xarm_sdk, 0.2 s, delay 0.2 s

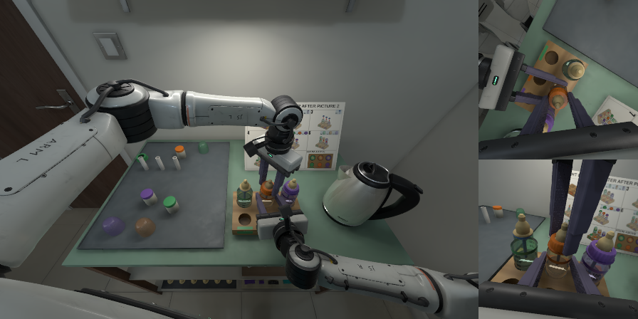R 480 -13 72, 86 29 -42, 32 -95 0, 54. L 480 -12 131, 0 0 -100, 63 78 0, 46. Base. Head 12 44. Camera 150 17 557, 70 15 -69, 21 -98 0
right.set_servo_cartesian([479.6, -13.1, 72.2, -180.0, -65.0, 18.9])
right.set_gripper_position(361)
left.set_servo_cartesian([479.6, -12.5, 131.0, 180.0, 0.0, 140.9])
left.set_gripper_position(305)
base.move(0.0, 0.0, 0.0)
head.move(11.9, 44.0)

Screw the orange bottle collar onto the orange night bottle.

right.set_servo_cartesian([479.2, -12.8, 72.2, -180.1, -64.9, 20.3])
right.set_gripper_position(314)
left.set_servo_cartesian([479.4, -12.5, 131.2, 179.9, 0.0, 136.0])
left.set_gripper_position(262)
head.move(11.8, 44.0)
